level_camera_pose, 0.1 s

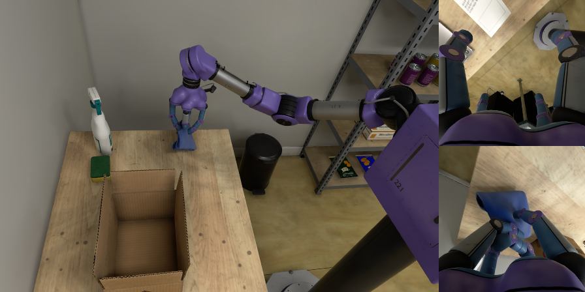R -21 820 838, -5 98 -19, -7 -19 -98, 0, tips 0 23 145, 17 0 181, 0 -24 101, -16 -1 181. L 352 642 -31, 0 100 0, -21 0 98, 195, tips 0 110 179, 110 0 179, 0 -110 179, -110 0 179. Camera 940, 10 73 68, 99 -13 0
R495705460495598481493481402000t500500500i500500500m500500500r500500500 L588660242500600500479500598195t500500500i500500500m500500500r500500500

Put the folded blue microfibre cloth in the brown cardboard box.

R496700459494597477491477403000t500505491i488500494m500499507r511500494
